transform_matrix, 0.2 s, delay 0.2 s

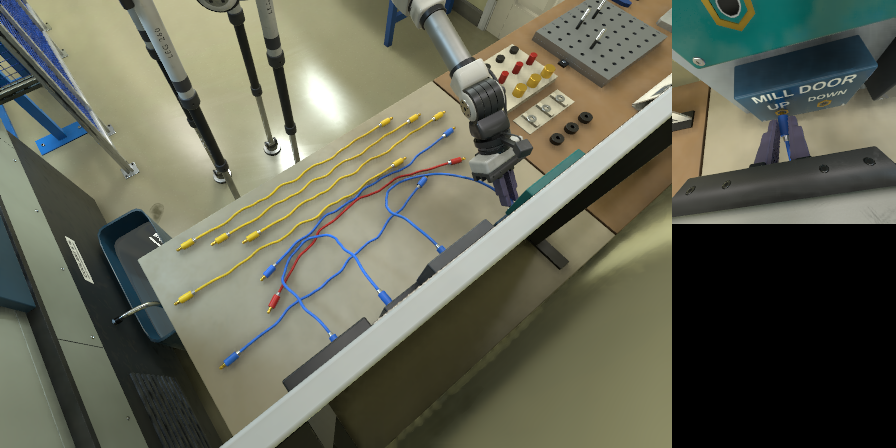R 966 267 88, 70 2 -71, 3 -100 0, 13. Base. Camera 1066 -259 769, -35 24 -90, 58 82 -1
matrix: 0.710 0.034 0.704 0.966 0.026 -0.999 0.021 0.267 0.704 0.003 -0.710 0.088; gripper: 0.013
base: 0.000 0.000 0.000

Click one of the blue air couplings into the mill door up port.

matrix: 0.707 0.033 0.707 0.978 0.026 -0.999 0.021 0.267 0.707 0.003 -0.707 0.088; gripper: 0.000
